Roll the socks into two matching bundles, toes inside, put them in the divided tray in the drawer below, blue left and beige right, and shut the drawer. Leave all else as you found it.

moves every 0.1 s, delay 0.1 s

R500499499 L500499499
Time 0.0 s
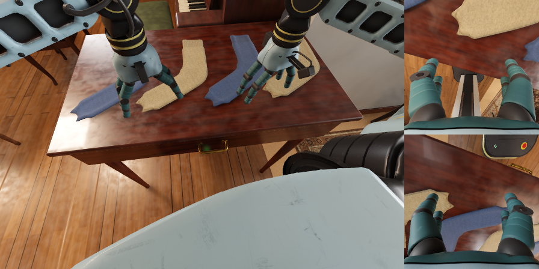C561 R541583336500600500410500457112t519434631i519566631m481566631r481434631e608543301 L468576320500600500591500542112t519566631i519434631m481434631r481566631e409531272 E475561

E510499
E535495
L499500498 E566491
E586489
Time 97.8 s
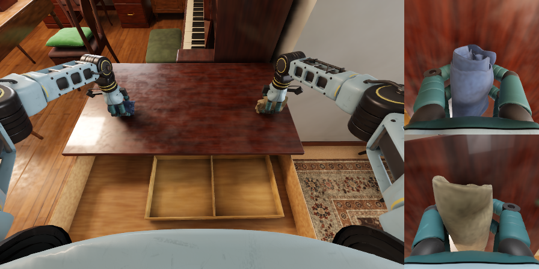C558 R570637371500600498489498401009t518487627i519512627m481514628r481486628e585559300 L415637368500600498489502599010t519514628i519488628m481486628r481514628e405556297 E500558

R500492497t500501501i500500501m500497500r500504500 L500492498t500499501i500501501m500502501r500498500
R501485496t500500502i500501502m500499501r500502501 L500485497t500500501i500500501m500500501r500500501
R501479493t500500501i500501501m500499501r500502500e511486496 L500478493t500500501i500499501m500500501r500500501
R500475489t500500501i500501501m500499501r500501501e515483494 L500474489m500500501r500500501
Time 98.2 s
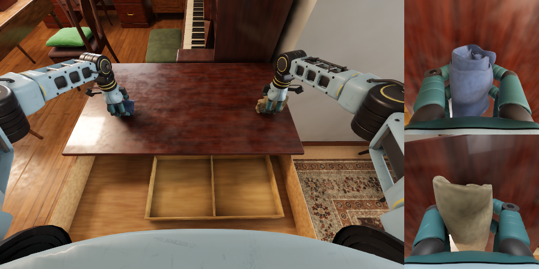C558 R570635371500600498489498401013t518485630i519514629m481516629r481485630e587558299 L415635368500600498489502599013t519515630i519486629m481483630r481516630e404554296 E500558

R500471484m500499500 L500471484i500499500r500500501
R500471481m500499500r500501500 L500471481i500499500m500500501
R500478485i500500501 L500479485i500500501
Rm500499500 L500489491t500500501i500500501r500499500
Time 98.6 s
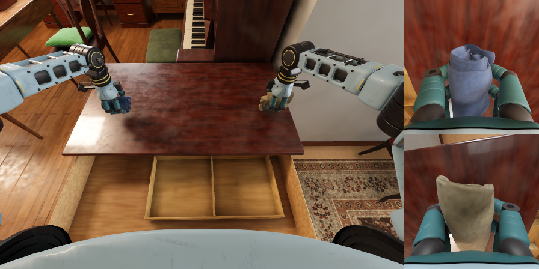C558 R570626367500600499489499401016t518484631i519517630m481517631r481483631e594551296 L415626363500600499489501599016t519516630i519483630m481482631r481518631e397549292 E500558

Rr500501500 Lm500500499
Rm500499500 Lm500501499r500499499
Ri500499499
Lt500499500i500502500
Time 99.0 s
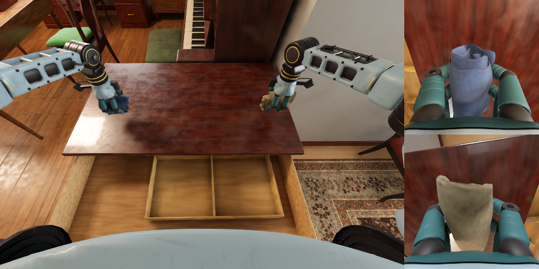C558 R570624365500600498489498401017t518485631i519518631m481518631r481483631e596550295 L414624362500600498489502599018t519516631i519482631m481481631r481519631e395547291 E500558

hold
Lr500499500
R498500493 L505499494
R489500475501499500500m500499500 L520500480501501500500
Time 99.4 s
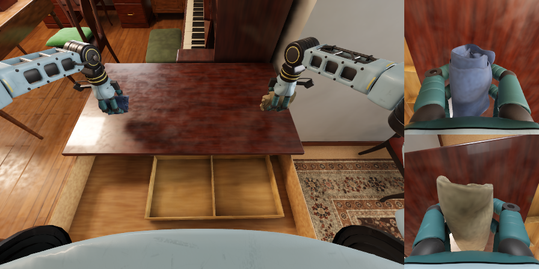C558 R570623365500600498489498401017t518485631i519518631m481518631r481483631e596550295 L414623362500600498489502599017t519516632i519483631m481481631r481518631e395547291 E500558

R480500457502498500500 L535500466502502500500t500499499
R474500444503498500500e528493477 L545499455502502500500m500501500e487492486
R473500440503497500500e525493478 L548499452502502500500e490492490
R472500439502497501500 L549500451502502500500
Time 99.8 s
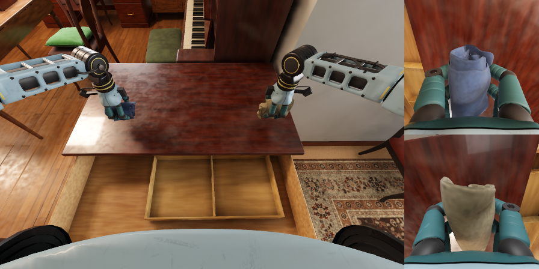C558 R564624353501600501491501400017t518485631i519518631m481518631r481483631e603549289 L424624352500600500490500600017t519516631i519483631m481481631r481519631e390545287 E500558

R472501440501497501500 L549501453
R472501440501497501500 L548501452501502499500
R472501440501497500500 L548500452501502499500
R471501440502497500500 L548500452502502500500
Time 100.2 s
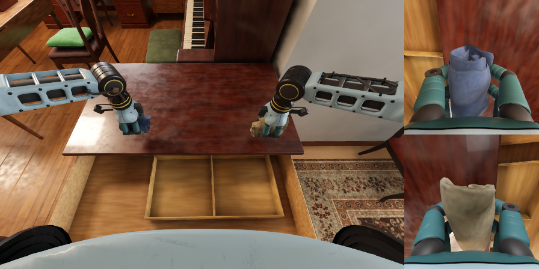C558 R555624333500600504494504400017t518485631i519518631m481518631r481483631e610548283 L441624336499600503493497600016t519516631i519483631m481481631r481519631e388544285 E500558

R472502441502497500500e503501496 L549500452502502500500
R474505445e500503500 L549501452
R477511451501498501500e497505504 L548502453501502499500e523499521
R482519461501498500500 L545504455502502499500
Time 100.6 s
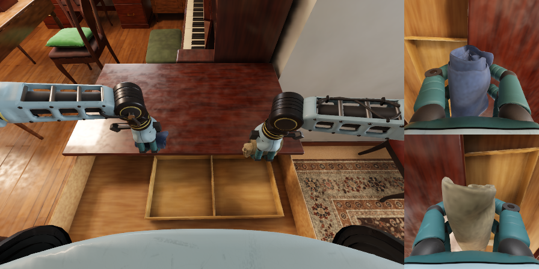C558 R545625314501600508497508400017t518485631i519518631m481518631r481483631e612549281 L458625320499600506495494600016t519516631i519483631m481481631r481519631e392544289 E500558

R486527471501498500500 L541508459
R491537482501498500500 L534516466501501499500
R495544490 L527525474501501499500
R498548495501499501500 L517535484
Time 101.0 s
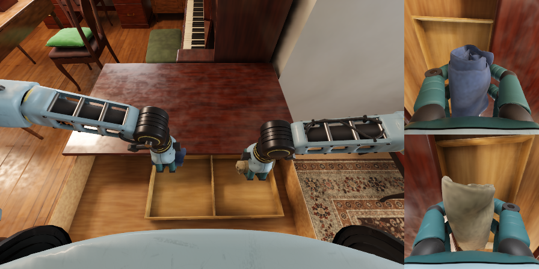C558 R539634303501600509500509400017t518485631i519518631m481518631r481483631e609553283 L472627306499600508497492600016t519516631i519483631m481481631r481519631e401545297 E500558

R499547496501499501500 L510543491501501500500
R500545494 L504548495501501500500
R500541491501499500500 L501550496e513526503
R500537487 L499548494501501499500
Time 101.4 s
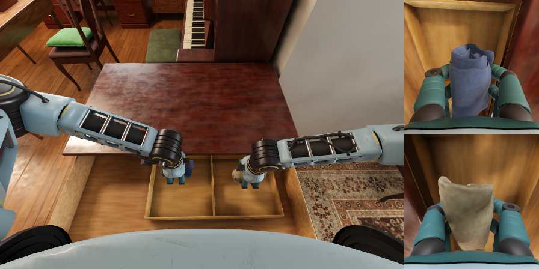C558 R539651301500600510501510400017t518485631i519518631m481518631r481483631e606561285 L477641302499600509498491600016t519516631i519483631m481481631r481519631e409554300 E500558

R500531485 L499543491
R500527483 L499538487
R500521485 L499533484
R500513489 L499528483501500500500
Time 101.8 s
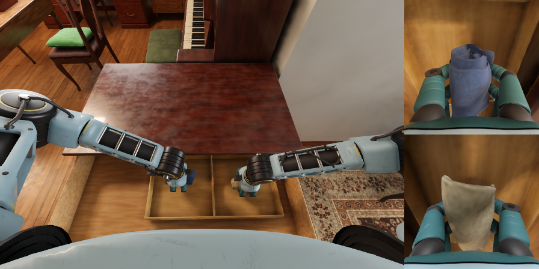C558 R539663297500599510501510401017t518485631i519518631m481518631r481483631e603568285 L477657299500600510498490600016t519516631i519483631m481481631r481519631e412563300 E500558

L499522484
L500513489
hold
hold
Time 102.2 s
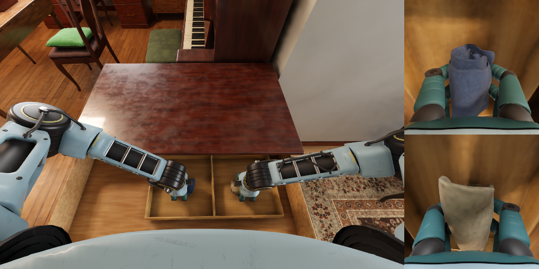C558 R539666294500599510501510401017t518485631i519518631m481518631r481483631e603570285 L477666294500599510498490599016t519516631i519483631m481481631r481519631e414570299 E500558

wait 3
R499500500 L499500500
hold
L499500500
hold
hold
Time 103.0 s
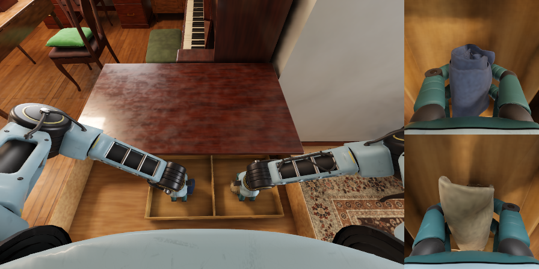C558 R539666294500599510501510401017t518485631i519518631m481518631r481483631e603570285 L477666294500599510498490599016t519516631i519483631m481481631r481519631e414570299 E500558

hold
Rt500499500i500501500m500499500r500501500 Li500500499
Rt500491502i500508502m500508501r500492501 Lt500508502i500492501m500493501r500507501
Rt500477502i500521502m500521501r500478501 Lt500523502i500478501m500479501r500521501
Rt500471500i500528500m500528500r500471500 Lt500530500i500471500m500472500r500528500
Rt500477499m500523499r500476499 Lt500524498i500476499r500523499
hold
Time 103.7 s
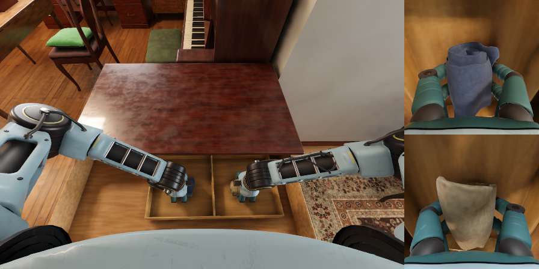C558 R539666294500599510501510401054t518465633i519534633m481534633r481466633e603570285 L477666294500599510498490599053t519535633i519466633m481465632r481534632e414570299 E500558

Rt500495499
Lt500501500
R499499500
R499495500 L500496499m500499500e501496502
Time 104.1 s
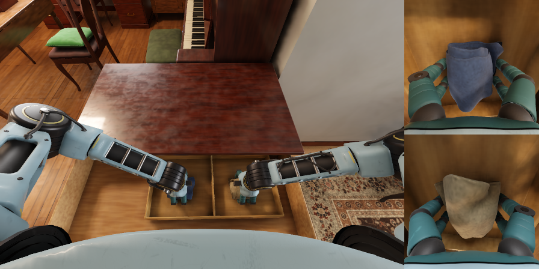C558 R539666294500599510501510401079t518452631i519547631m481547631r481452631e603570285 L477666294500599510498490599079t519548631i519453631m481453631r481547631e414570299 E500558

R499490499 L500490499e500492503
R500481499 L500481499e497488503
R500473499 L499472500e494483503
R500465499 L499465499
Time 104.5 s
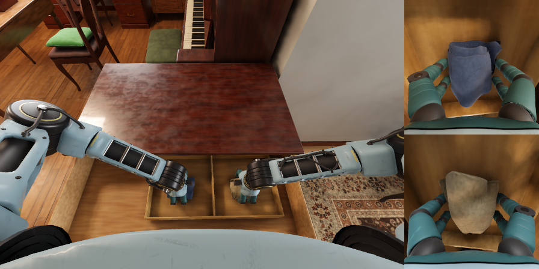C558 R539663294500599510501510401080t518452631i519547631m481548631r481452631e603568285 L477663294500599510498490599079t519548631i519452631m481452631r481548631e414568299 E500558

R499459499499500500500e509478499 L500460499
R500455500499500499500 L500455499
R500452500498500499500 L500452500
R500449499498500499500 L499449500
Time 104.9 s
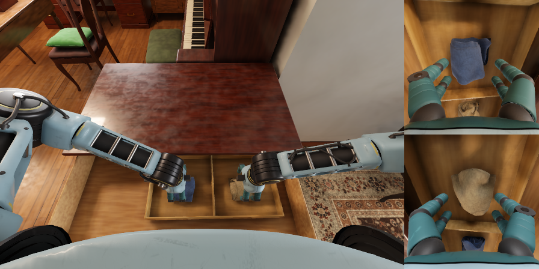C558 R539650294500599510501510401080t518452631i519548631m481548631r481452631e607561284 L477650294500599511498489599080t519548631i519452631m481452631r481548631e410560300 E500558

R499451499498500499500 L500451499e491473499
R499466499498500499500 L500466499e495479500
R499483499 L500483499
hold
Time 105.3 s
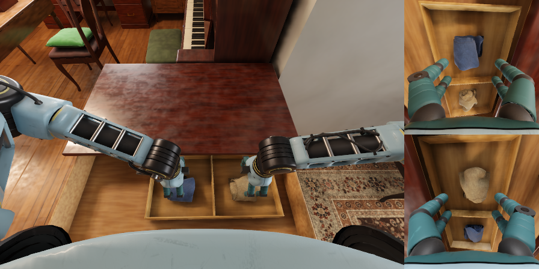C558 R539634294501600508501508400080t518452631i519548631m481548631r481452631e610554282 L477634294500599511498489599080t519548631i519452631m481452631r481548631e407551300 E500558

hold
hold
hold
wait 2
B494501500
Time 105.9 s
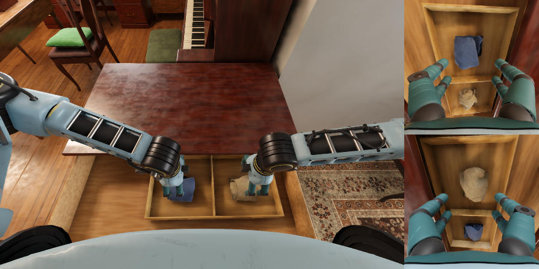C558 R539632294501600507501507400080t518452631i519548631m481548631r481452631e610553282 L477632294500599510498490599080t519548631i519452631m481452631r481548631e407550300 E500558

B484504500
B472507500
B461510501
B451512501
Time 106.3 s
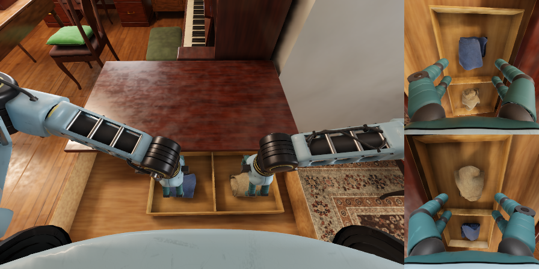C558 R538633293501600507501507400080t518452631i519548631m481548631r481452631e610553280 L477632293500600510498490599080t519548631i519452631m481452631r481548631e406550298 E500558

B444514500
B440515500
R500500500 B439515501
B440514501
